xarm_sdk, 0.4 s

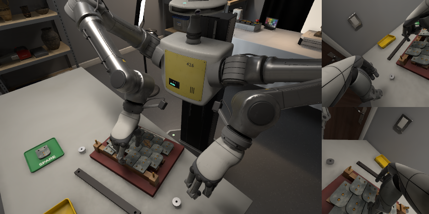R 554 82 82, 0 0 -100, 99 12 0, 40, tips 12 12 132, 16 90 133, 7 47 80, -11 43 71. L 527 330 127, 0 0 -100, -97 23 0, 35, tips 14 -25 134, 25 -76 135, 7 -77 135, -11 -43 71. Base. Camera 772 408 589, -58 -50 -64, -63 78 -4
right.set_servo_cartesian([554.5, 81.5, 82.4, -179.8, -0.3, 96.8])
right.set_gripper_position(332)
right.move_thumb(12.4, 11.8, 131.8)
right.move_index(16.2, 90.0, 133.3)
right.move_middle(6.6, 47.0, 79.7)
right.move_ring(-10.7, 43.1, 70.9)
left.set_servo_cartesian([526.8, 329.7, 127.1, 180.0, -0.3, -103.3])
left.set_gripper_position(290)
left.move_thumb(14.3, -24.9, 134.5)
left.move_index(25.4, -76.3, 135.3)
left.move_middle(6.7, -76.8, 135.3)
left.move_ring(-10.7, -43.4, 71.3)
base.move(0.0, 0.0, 0.0)

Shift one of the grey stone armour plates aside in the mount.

right.set_servo_cartesian([554.6, 81.3, 82.3, -179.8, -0.3, 96.8])
right.set_gripper_position(301)
right.move_thumb(12.8, 15.7, 129.3)
right.move_index(16.3, 85.9, 130.9)
right.move_middle(6.4, 47.4, 80.1)
right.move_ring(-10.7, 44.1, 71.3)
left.set_servo_cartesian([527.0, 329.7, 127.0, 180.0, -0.3, -103.3])
left.set_gripper_position(295)
left.move_thumb(14.8, -24.9, 133.7)
left.move_index(25.4, -76.2, 135.3)
left.move_middle(6.6, -76.7, 134.5)
left.move_ring(-10.7, -43.4, 71.4)
base.move(0.0, 0.1, 0.0)
